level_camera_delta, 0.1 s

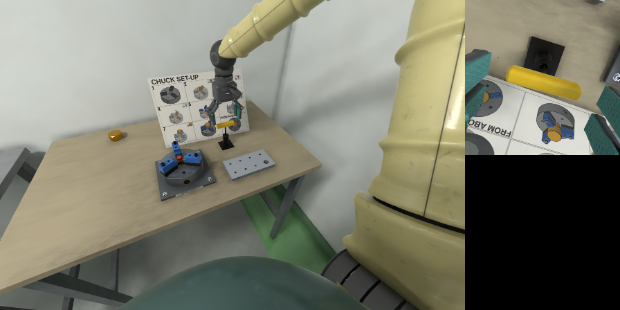R -30 376 615, 0 100 0, -91 0 -41, 100. Base. Head -21 44. Camera 523, 0 69 72, 100 0 0

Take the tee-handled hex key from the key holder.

R499516497500502500500 B500500500 E501500
